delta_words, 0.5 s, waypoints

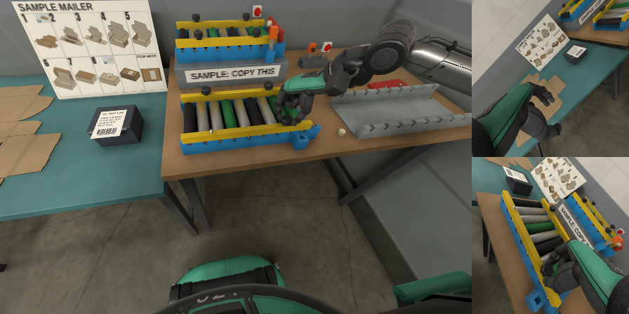R 144 299 340, 0 100 0, -71 0 71, 13, tips 11 28 125, 19 66 126, 7 44 69, -10 42 62, -22 41 56. L -586 180 22, 0 100 1, -2 1 -100, 46, tips 15 -16 124, 24 -78 126, 7 -77 125, -10 -40 66, -22 -39 59. Base. Head -10 45. Camera 1243, 2 82 58, 100 -3 0

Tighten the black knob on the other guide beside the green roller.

R near 1 tipaway 0 open 6t507495500i496504500m500500500r500500500l500500500 L right 0 close 1t500499500i500500500m500500500r500500500l500500499 E499500
